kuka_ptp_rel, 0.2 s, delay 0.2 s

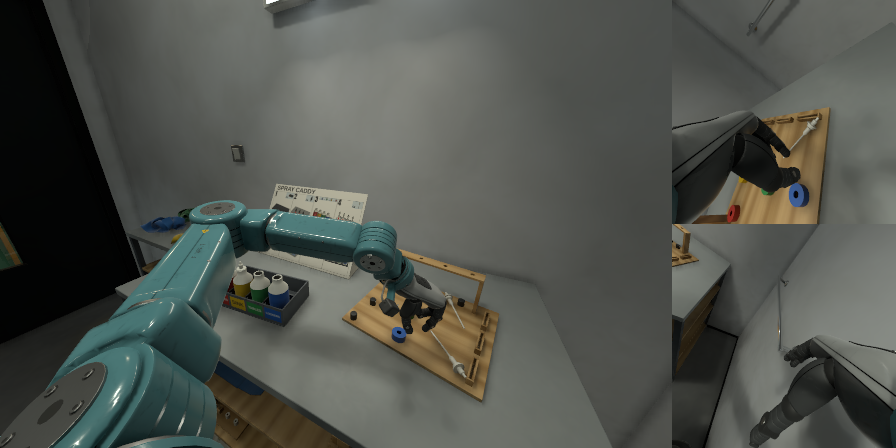R joints 29 88 51 122 104 -115 33, 332 -413 311, 0 0 -100, 100 0 0, 96, tips 15 -12 123, 21 106 124, 4 106 125. L joints 126 71 -109 122 73 -56 30, 525 280 85, 5 10 -99, -90 44 0, 9, tips 15 -30 124, 15 -65 125, 7 -43 74. Torso joints 180. Base. Head 55 21. Camera 178 76 451, 53 77 -35, 82 -57 0

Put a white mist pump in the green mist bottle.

R: PTP_REL {A1 0.01, A2 0.06, A3 0.01, A4 0.04, A5 0.06, A6 0.02, A7 0.07}
L: PTP_REL {A1 -2.10, A2 -3.99, A3 0.90, A4 -3.99, A5 1.39, A6 2.14, A7 0.25}
